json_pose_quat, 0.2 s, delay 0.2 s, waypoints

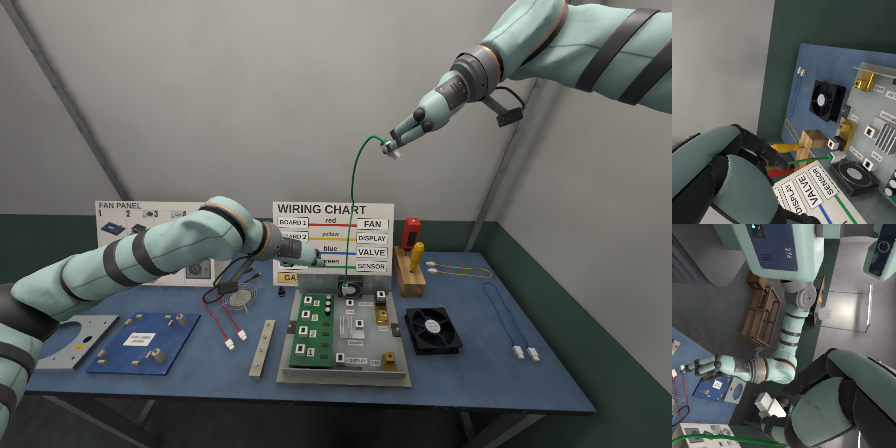R 483 -74 544, 41 59 -69, -82 57 0, 4, tips 13 28 104, 13 51 105, 5 38 53. L 464 78 306, 56 0 -83, 0 100 0, 33, tips 13 -8 105, 13 -71 105, 5 -36 62. Base. Camera 123 3 643, 82 3 -57, 3 -100 0
{"right": {"position": [0.483, -0.074, 0.544], "rotation": [0.347, -0.428, 0.815, 0.181], "gripper": 0.004, "thumb": [0.013, 0.028, 0.104], "index": [0.013, 0.051, 0.105], "middle": [0.005, 0.038, 0.053]}, "left": {"position": [0.464, 0.078, 0.306], "rotation": [0.295, 0.001, 0.955, 0.001], "gripper": 0.033, "thumb": [0.013, -0.008, 0.105], "index": [0.013, -0.071, 0.105], "middle": [0.005, -0.036, 0.062]}, "base": [0.000, 0.000, 0.000]}

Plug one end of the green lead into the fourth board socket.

{"right": {"position": [0.483, -0.074, 0.545], "rotation": [0.345, -0.435, 0.812, 0.180], "gripper": 0.000, "thumb": [0.015, 0.046, 0.098], "index": [0.016, 0.033, 0.098], "middle": [0.005, 0.038, 0.052]}, "left": {"position": [0.464, 0.073, 0.296], "middle": [0.005, -0.036, 0.061]}, "base": [0.001, 0.000, 0.001]}
